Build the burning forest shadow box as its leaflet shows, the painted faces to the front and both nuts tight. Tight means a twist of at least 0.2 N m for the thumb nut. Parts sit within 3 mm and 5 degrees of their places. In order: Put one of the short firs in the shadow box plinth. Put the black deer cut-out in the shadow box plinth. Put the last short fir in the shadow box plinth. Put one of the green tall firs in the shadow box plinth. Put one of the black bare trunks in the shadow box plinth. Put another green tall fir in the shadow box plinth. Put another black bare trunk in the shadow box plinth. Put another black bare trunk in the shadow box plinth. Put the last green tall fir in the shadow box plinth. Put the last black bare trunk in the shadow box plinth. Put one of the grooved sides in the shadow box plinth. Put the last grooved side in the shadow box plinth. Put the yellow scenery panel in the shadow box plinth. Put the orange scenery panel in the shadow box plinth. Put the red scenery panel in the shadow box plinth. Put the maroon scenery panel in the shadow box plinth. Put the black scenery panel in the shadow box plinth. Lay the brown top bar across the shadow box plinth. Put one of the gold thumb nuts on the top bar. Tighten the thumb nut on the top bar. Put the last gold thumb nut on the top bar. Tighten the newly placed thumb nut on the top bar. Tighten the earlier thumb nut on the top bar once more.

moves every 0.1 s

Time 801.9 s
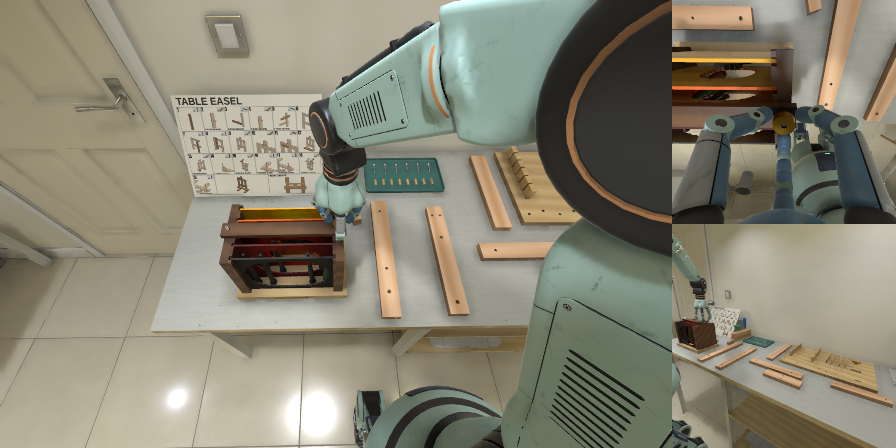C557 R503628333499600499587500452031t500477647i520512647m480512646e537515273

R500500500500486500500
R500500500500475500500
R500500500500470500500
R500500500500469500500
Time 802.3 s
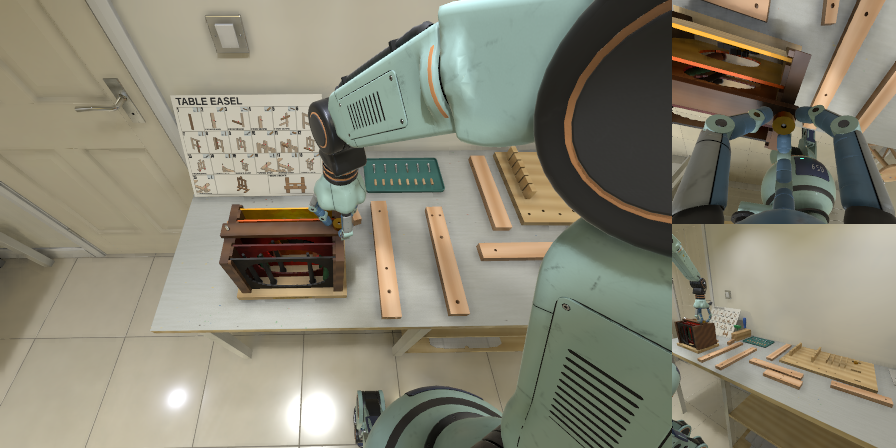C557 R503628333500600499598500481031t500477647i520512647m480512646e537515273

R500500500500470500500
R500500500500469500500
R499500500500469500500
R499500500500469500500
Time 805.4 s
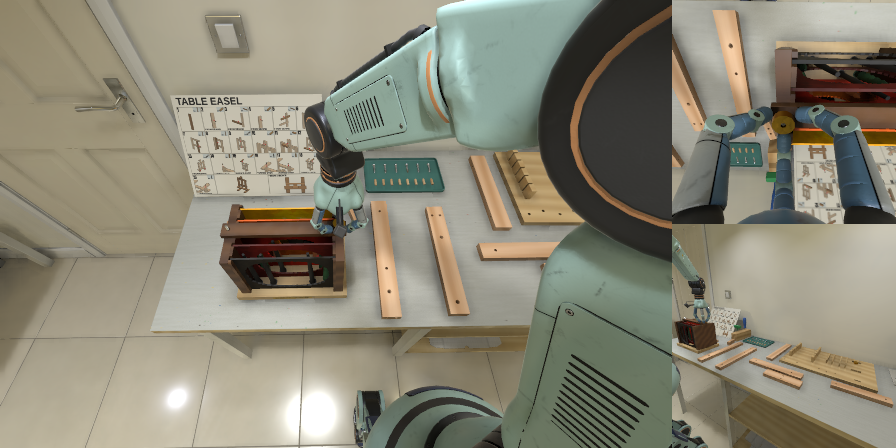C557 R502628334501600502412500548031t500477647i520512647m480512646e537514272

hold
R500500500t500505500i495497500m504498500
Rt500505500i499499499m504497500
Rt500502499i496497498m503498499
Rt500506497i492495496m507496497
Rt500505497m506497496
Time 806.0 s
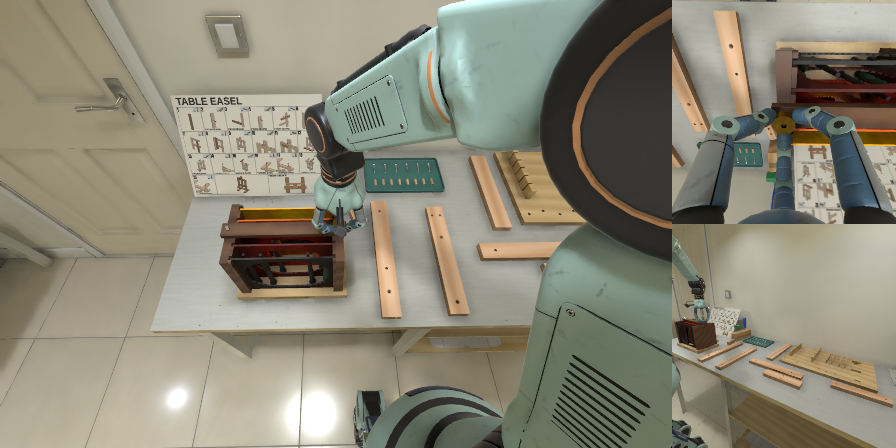C557 R502628333501600502413500548022t500481647i517510647m484509647e537514272

Rm505497497
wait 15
R500500500500504500500
R500500500500518500500
R500500500500532500500
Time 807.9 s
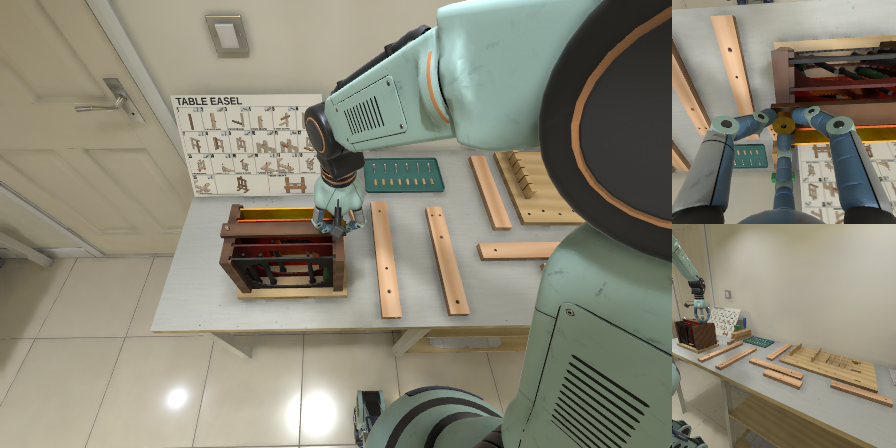C557 R502628333501600501416500553022t500481647i517509647m484510646e537514272

R500500500500539500500
R500500500500540500500
R500500501500540500500t500506498i491496496m506495497
R500500501500540500500i490495496m507495497
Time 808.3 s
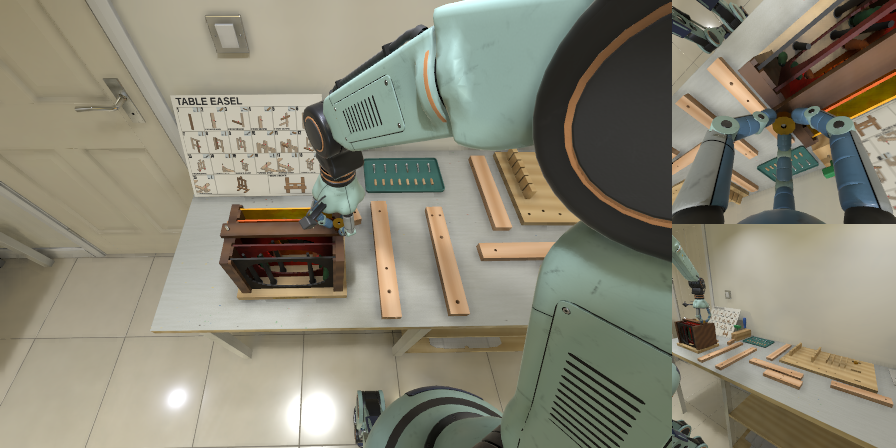C557 R502628334502600500465500594022t500481647i517509647m484510646e537514272

R500500500500540500500t500507497m507495496
R500500500500539500500
R500500500500539500500
R500500500500539500500
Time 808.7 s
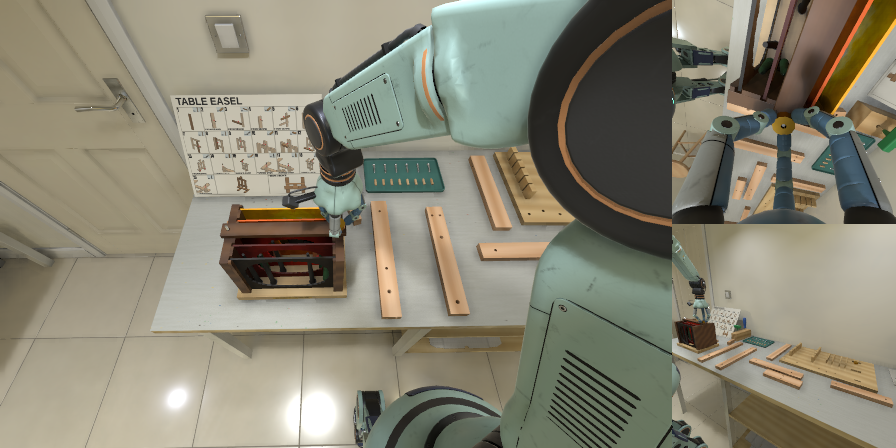C557 R502628334502600499524500597021t500482646i516509647m484510646e536515273

R500500500500540500500
R500500501500541500500
R500500500501540500500
R500500500501540500500
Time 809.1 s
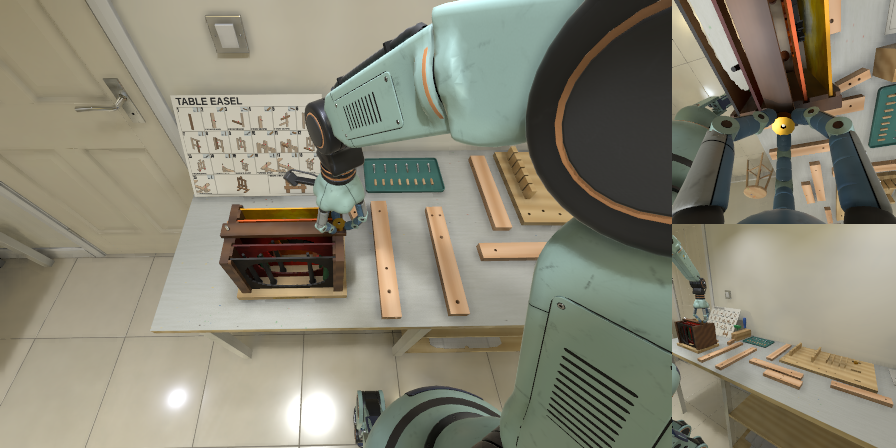C557 R502628334501600499574500567021t500482646i516509647m484510646e537515273

R500500500500540500500
R500500500500539500500
R500500500500539500500
R500500500500540500500t500506498i491496496m506495497
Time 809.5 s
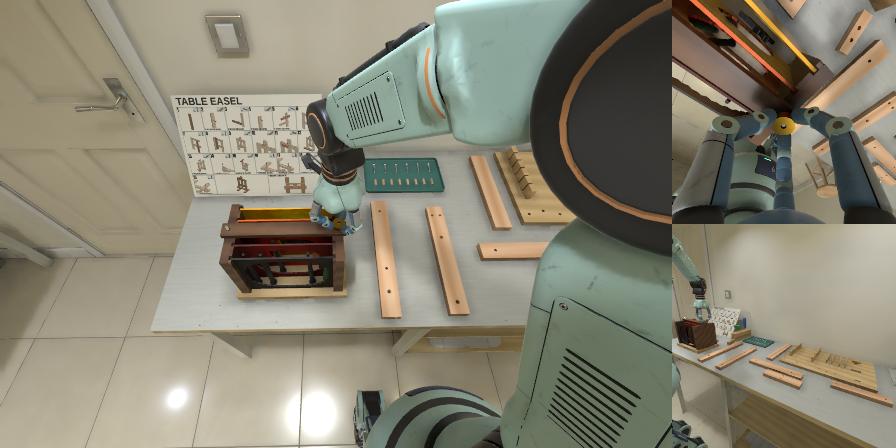C557 R503628334500600499599500514021t500482646i516509647m484510646e537515273

R500500500500540500500t500506497m507494496
R500500500500540500500i490495495
R500500500500536500500t500505498i492496496m506495497
R500500500500522500500t500504499i493497497m505496498
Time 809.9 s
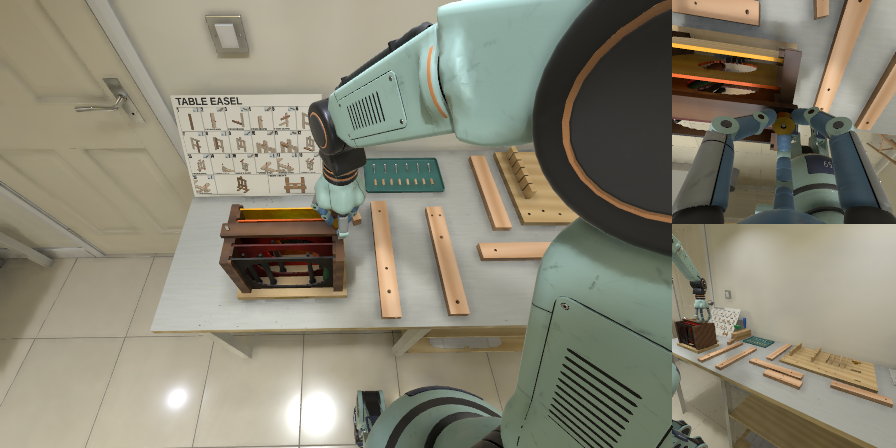C557 R503629333499600499590500457021t500482646i516509647m484510646e537515273

hold
Rt500505498
Rm505495498
R500500500t500504498i494498497m504496498
Rt500501500i498499500m501499500
Rt500498500i501501500m499501500
Rt500496500i503502500m497502500
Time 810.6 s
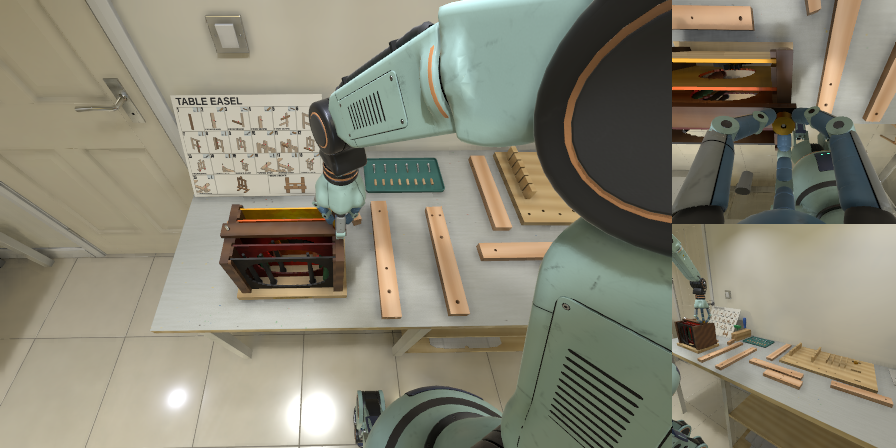C557 R503628333499600499588500452023t500481647i517510647m483511647e537515273

Rt500496500i503502500m496502500
hold
Ri502501500m499500500
hold
hold
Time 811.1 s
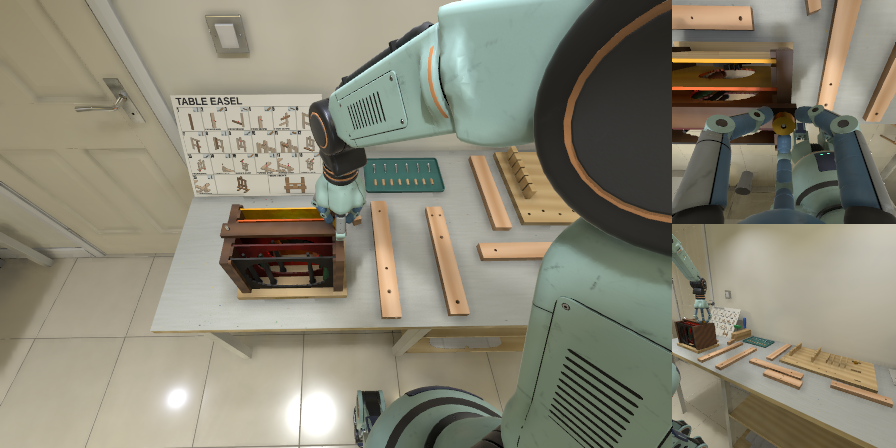C557 R503629333499600499588500452031t500477647i520512647m480512647e537515273

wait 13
Rt500506500i495497500m504497500
hold
Rt500506500i495497500m504497500
Rt500501500i494497500m501500500
Rt500504498i495497497m504498498
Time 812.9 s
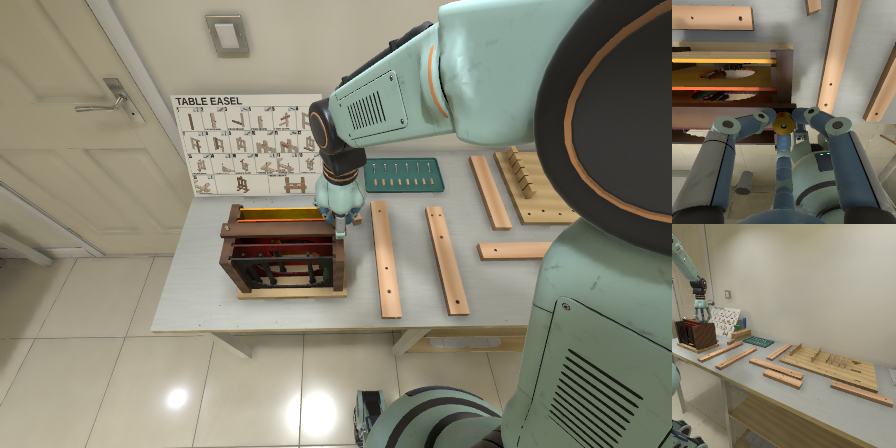C557 R503628333499600499588500452022t500481647i516509647m483510647e537515273

Rt500507497i491495495m509495496
Rt500506497i494496496m507496497
hold
hold
hold
hold
hold
Rt500506498i493496497
Rm507496497
Ri493495496
Rt500506497
Ri492495496
hold
Rt500507497m507495496
Rm508495496
hold
hold
hold
Ri491495496
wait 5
R500500500t500504499i496497498m504497498
Rt500499500i499500500m501500500
Rt500498500i502501500m498501500
Rt500496500i504502500m496502500
hold
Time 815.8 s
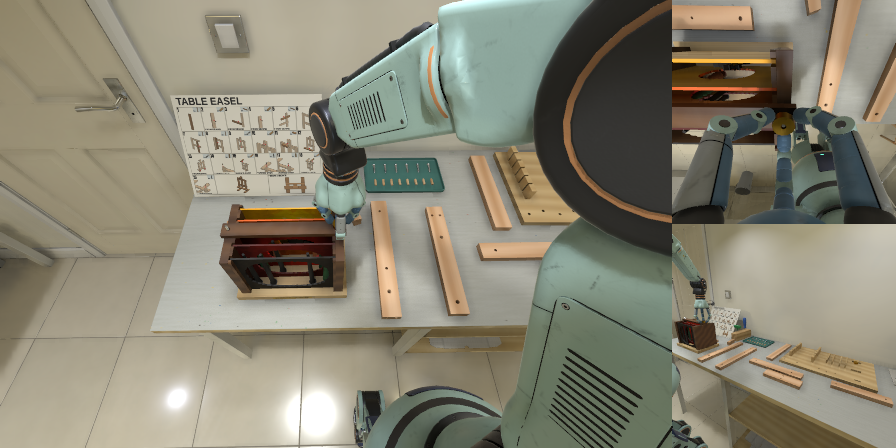C557 R503629333499600499588500452026t500479647i518511647m482511647e537515273

Rm498501500
hold
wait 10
R500500500500494500500
R500500500500483500500
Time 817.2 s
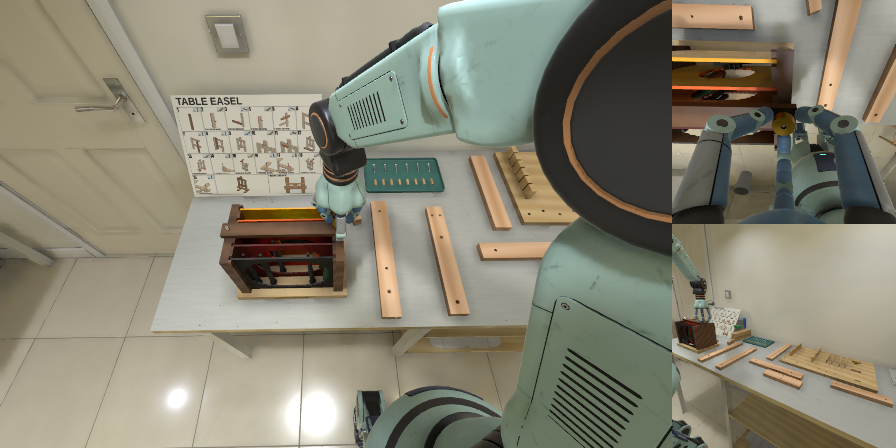C557 R503629333499600499589500455030t500477647i520512647m480512647e537515273

R500500500500475500500
R500500500500472501500
R500500500500472501500
R500500500501473500500
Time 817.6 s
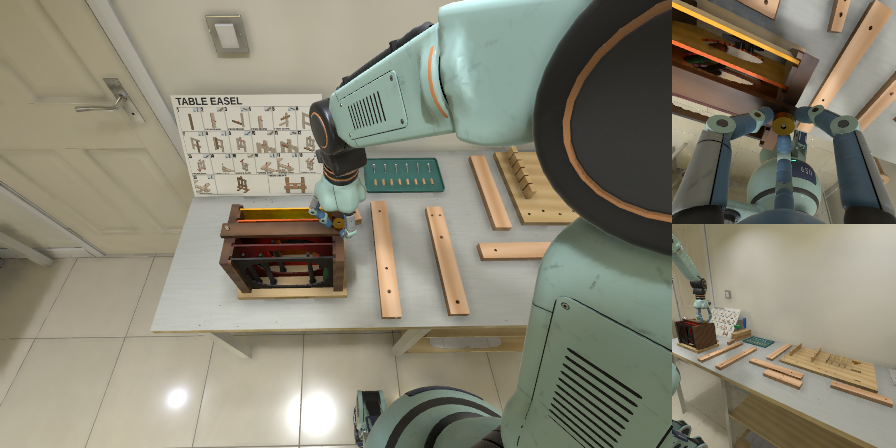C557 R503629334499600499600501493030t500477647i520512647m480512647e537515273

R500500500501473500500
R500500500500472500500
R500500500500472500500
R500500500500473501500
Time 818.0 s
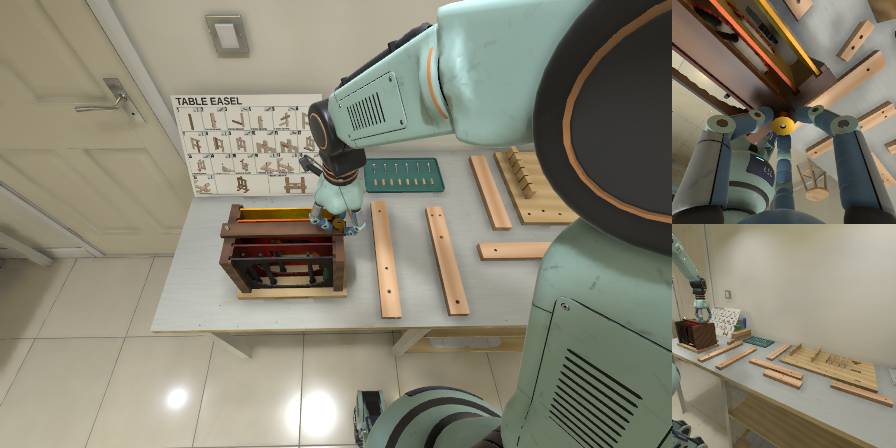C557 R503629334500600499595501530030t500477647i520512647m480512647e537515273

R500500500500473501500
R500500500500473500500
R500500500500472500500
R500500500500472500500
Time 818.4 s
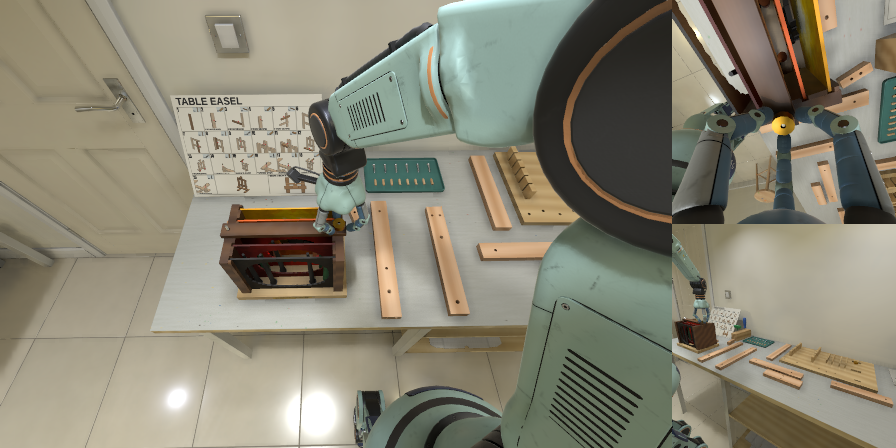C557 R503629334499600499575501566030t500477647i520512647m480512647e537515273

R500500500500472501500
R500500500500472501500
R501500501501473500500
R501500501501473500500
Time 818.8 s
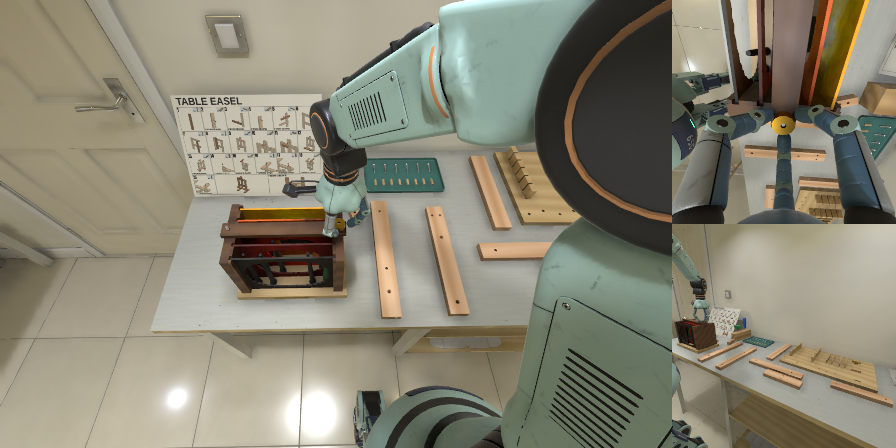C557 R503629334499600499537501593030t500477647i520512647m480512647e537515273

R500500500500472500500
R499500500500472500500
R499500500500473501500
R500500499500473501500
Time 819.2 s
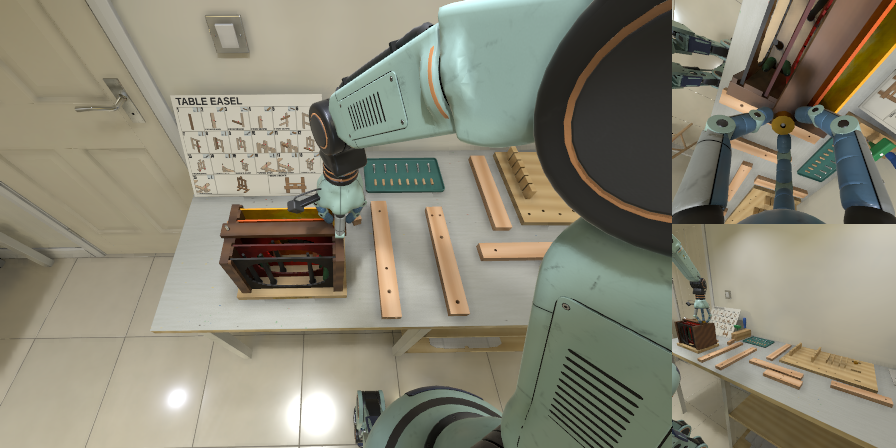C557 R503629334499600499501501600030t500477647i520512647m480512647e537515273

R500500499500473500500
R500500500500472500500
R500500500500472500500
R500500500500472500500
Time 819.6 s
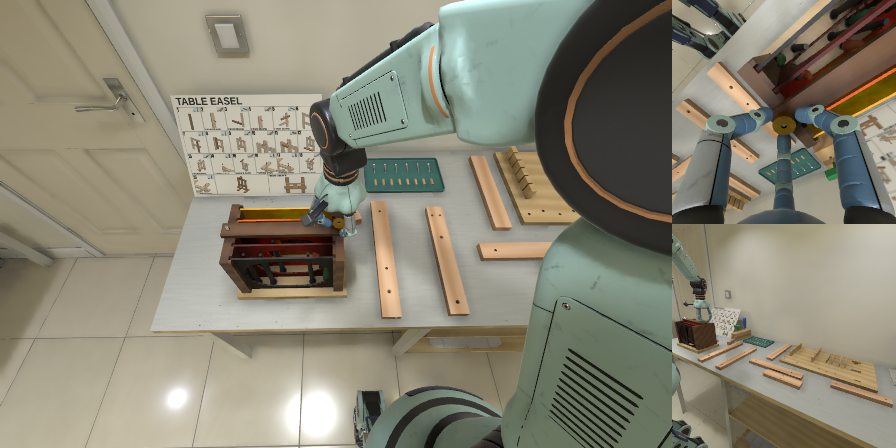C557 R503629334499600499460501592030t500477647i520512647m480512647e537515273

R500500500501473500500
R500500500501472501500
R500500500500472501500
R500500500500473500500
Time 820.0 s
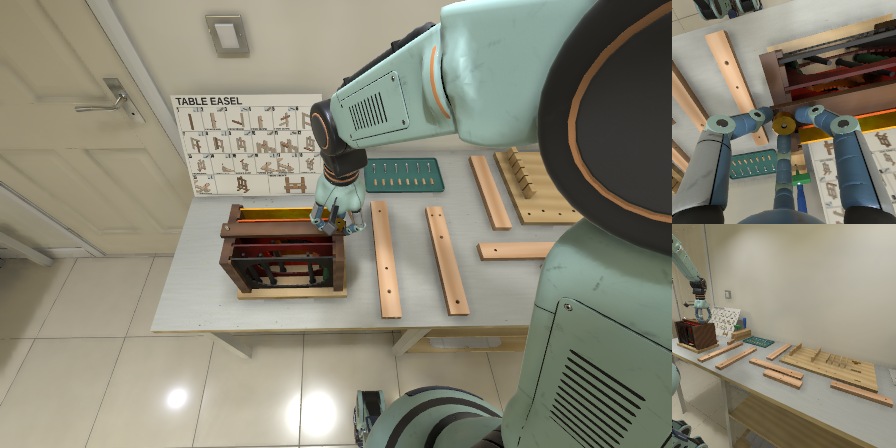C557 R502629334499600499423499564030t500477647i520512647m480512647e537514273

R500500501500479500500
R500500500500490500500
R501500500
hold
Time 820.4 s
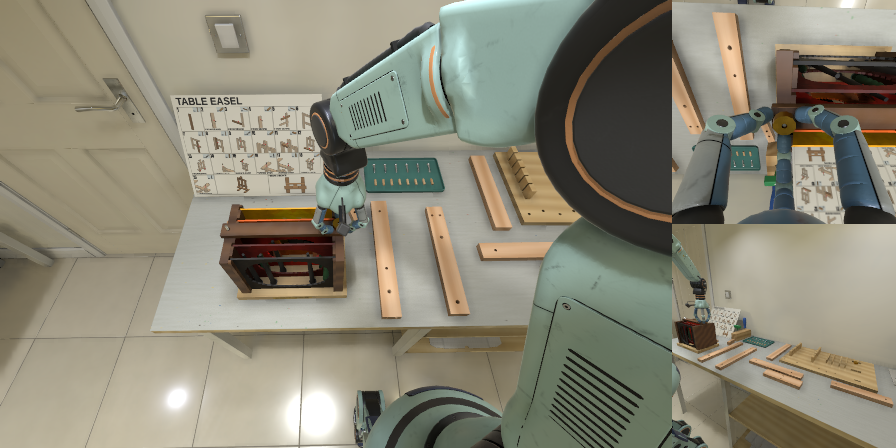C557 R502629334499600499412500547030t500477647i520512647m480512647e537515273

hold
R499500500
hold
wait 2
Rt500506500i495497500m504497500
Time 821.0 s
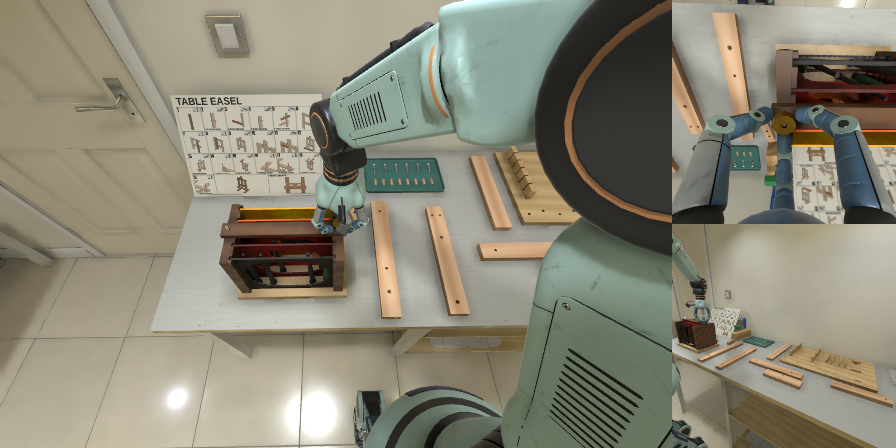C557 R502629334499600499412500548030t500477647i520512647m480512647e537515273

hold
Rt500506500i495497500m504497500
Rt500501499i499499499m505498500
Rt500503498i496497498m502499499
Rt500507497i492495496m506497497
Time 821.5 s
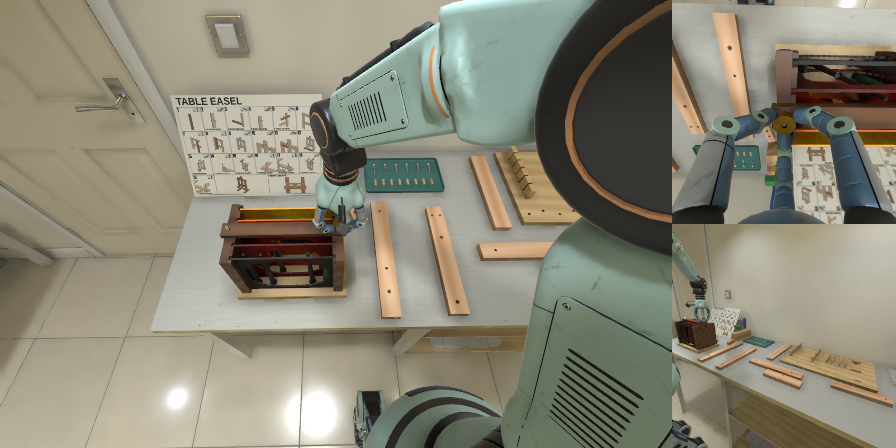C557 R502629334499600499412500548023t500481647i517510647m483509647e537515273

hold
hold
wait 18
R500500501500503500500
R500500501500509500500
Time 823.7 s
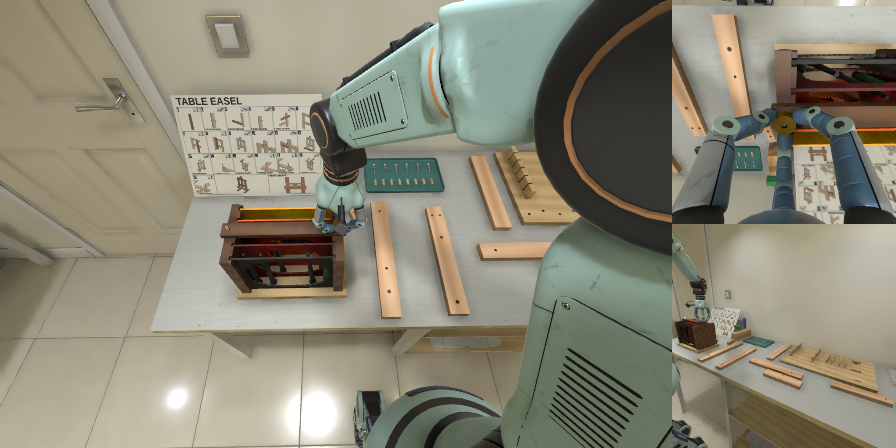C557 R502629334499600499414500551022t500482647i517510647m484510646e537515273

R500500500500514500500
R500500500500516500500
R500500500500515500500
R500500500500515500500i491497497m504495498
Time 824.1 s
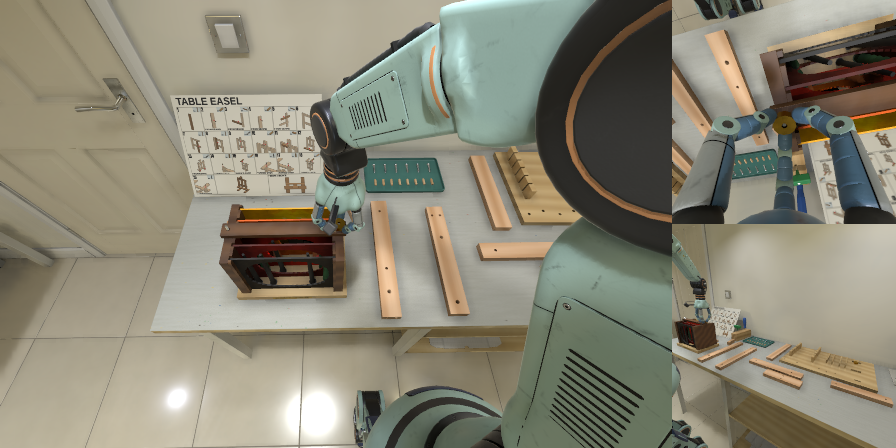C557 R503629334499600499428500569022t500482647i517509647m485511646e537515273

R500500500500515500500
R500500500500515500500
R500500500500516500500
R500500500500516499500t500507497i490498496m505493497
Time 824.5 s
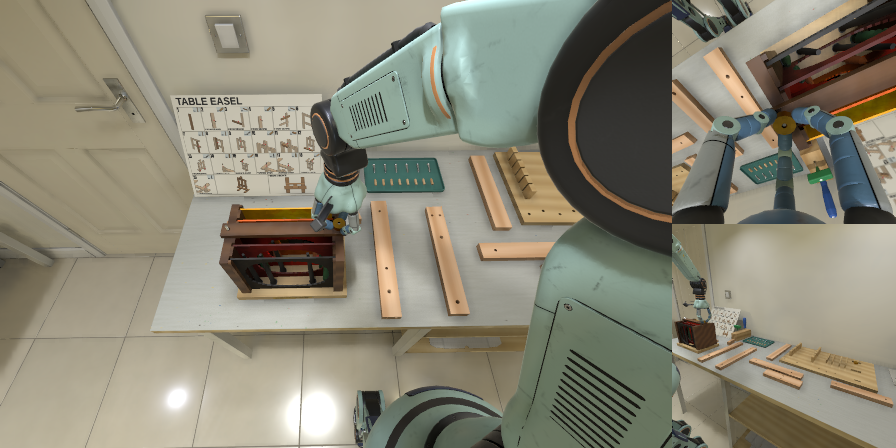C557 R503629334499600499446500584022t500482647i517509647m485511647e537514273

R500500500499515499500t500508497i489497495
R500500500499515500500i488497495m506492496
R500500500500516500500
R500500500500516500500
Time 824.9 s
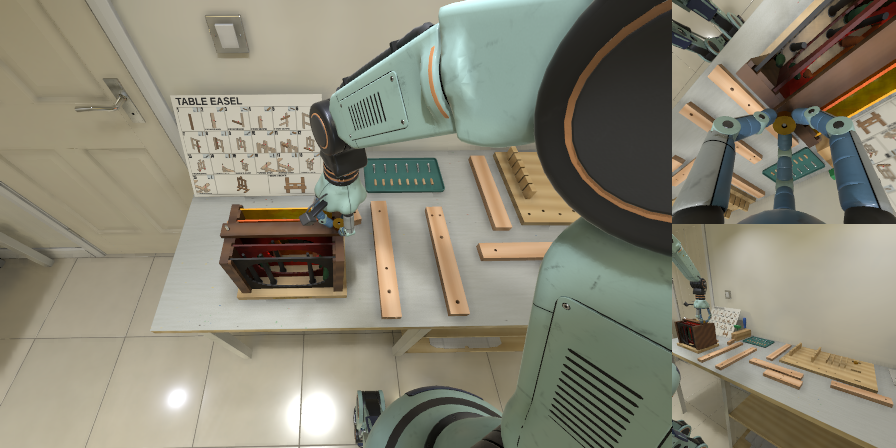C557 R503629334499600499464501593021t500482647i517509647m485510646e537515273

R500500500500515500500
R500500500500515500500
R499500500500515500500
R499500500500516500500
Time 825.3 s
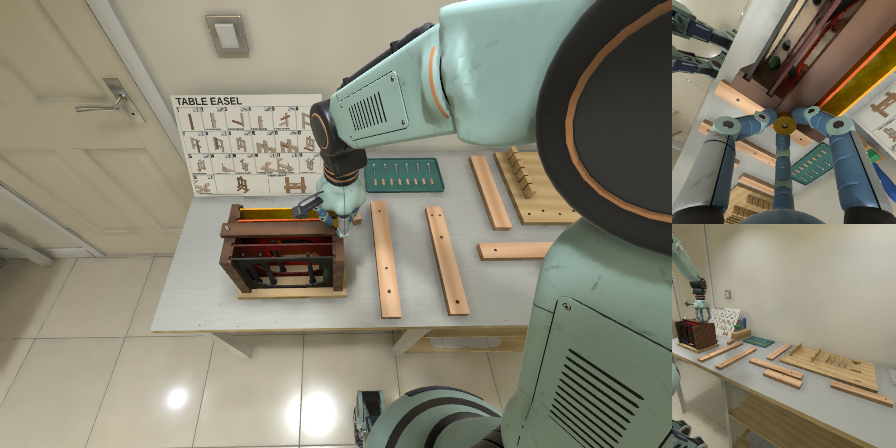C557 R503629334499600499489501599021t500482647i517509647m484508646e537515273

R500500501500512500500
R500500501500506500500
hold
Ri487499495m506496497
hold
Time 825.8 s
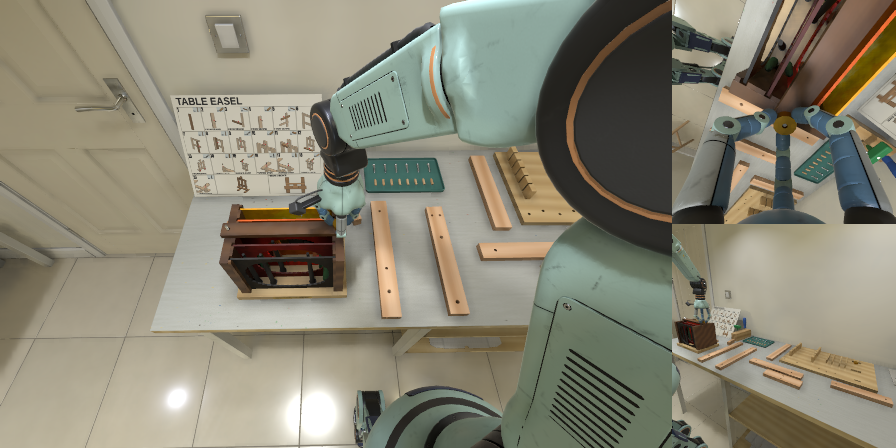C557 R503629334499600499497501600021t500482647i517509647m484508646e537515273

R499500501500509500500
R500500500500524499500
R500500500500534499500
R500500500500537500500
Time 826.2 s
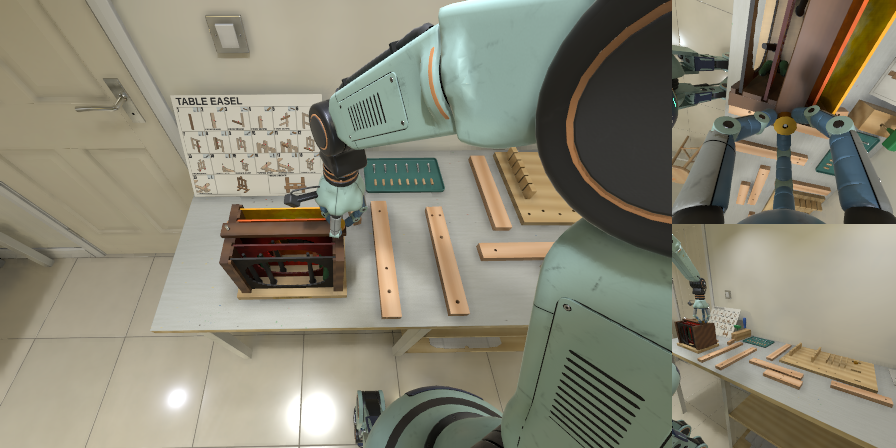C557 R503629333499600499520501598021t500482647i517509647m484509646e537514273

R501500500500537500500
R501500499500538499500
R500500499499538499500i486502495m506490496
R501500499499538500500m504489496
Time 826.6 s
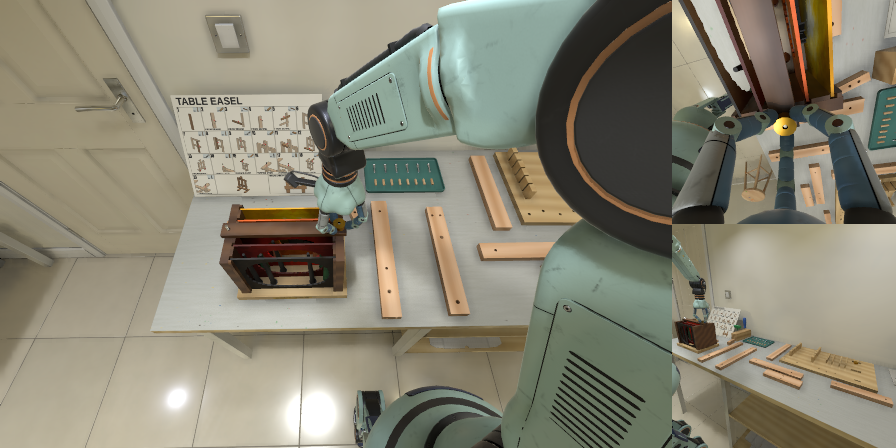C557 R502629333499600499573501568021t500483647i518506647m485513646e537514273

R501500500500538500500
R499500500500538499500
R499500501500538499500m506495497
R500500501499538500500
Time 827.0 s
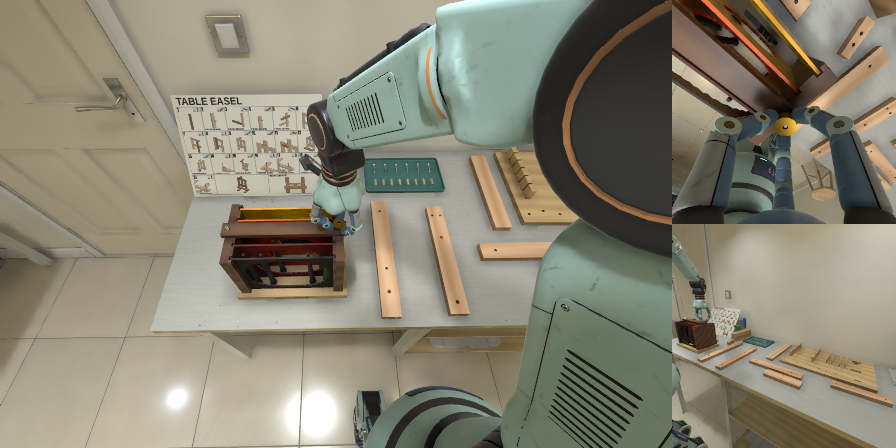C557 R502629333499600499597501525021t500484647i517509647m483509646e537515273

R500500500499538500500
R500501500500537499500m506489496
R499501501500537499500t500506497i491497496m506492496
R500500500500529500500i489497496m508495497
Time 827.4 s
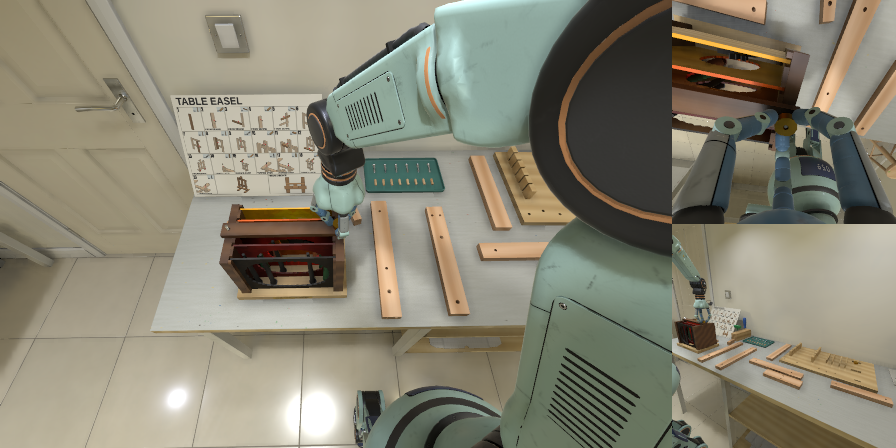C557 R502629334499600499593500464021t500484646i516510647m482508646e537515273

R500500499500515500500
Ri487500496
Rm508493496
hold
R500500500t500503499i493500498m504496498
Rt500500501i501500500m501500500
